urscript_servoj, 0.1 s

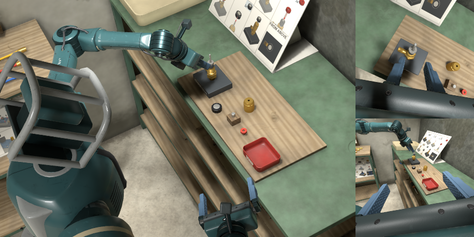R joints 20 29 15 129 -79 85 -43, 379 -160 1111, 29 94 -20, 93 -22 30, 110. L joints 78 75 -73 113 -123 76 63, 517 396 996, 58 20 -79, 38 -93 4, 39. Torso joints 368. Base. Camera 131 -912 2277, 14 65 -75, 94 -33 -11
servoj([0.3549, 0.5086, 0.2636, 2.2582, -1.3746, 1.4822, -0.7422]) # right
rq_move(0) # right
servoj([1.3655, 1.3026, -1.2769, 1.9757, -2.1419, 1.3226, 1.1068]) # left
rq_move(164) # left
set_torso([0.368])
set_base([0.000, 0.000, 0.0000])

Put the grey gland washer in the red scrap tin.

servoj([0.3552, 0.5089, 0.2630, 2.2580, -1.3755, 1.4820, -0.7419]) # right
servoj([1.3262, 1.3654, -1.2907, 2.0038, -2.2155, 1.1894, 1.0289]) # left
set_base([0.000, 0.000, -0.0002])
